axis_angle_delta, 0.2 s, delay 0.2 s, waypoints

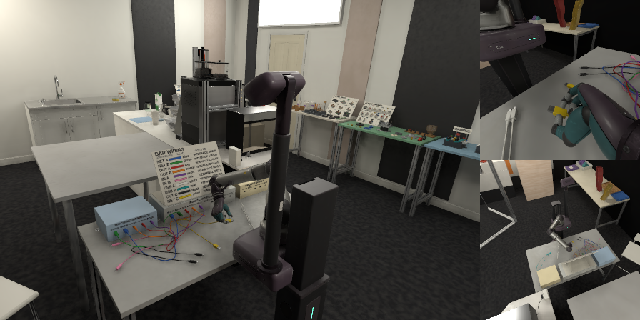R 419 -28 60, -56 -29 -78, -46 89 0, 4, tips 18 33 106, 18 60 108, 6 45 63, -10 43 56, -22 42 51. Base. Camera -656 796 901, 73 -59 -34, -62 -78 4

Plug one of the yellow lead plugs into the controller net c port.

position: 5.5 -6.3 1.8; rotation: -0.07 0.06 1.00 31.3; gripper: 0.0; thumb: 0.1 1.4 -0.7; index: 0.2 -1.5 -0.8; middle: 0.0 0.0 0.0; ring: 0.0 0.0 0.0; little: 0.0 0.0 0.0
base: 0.0 0.0 0.0
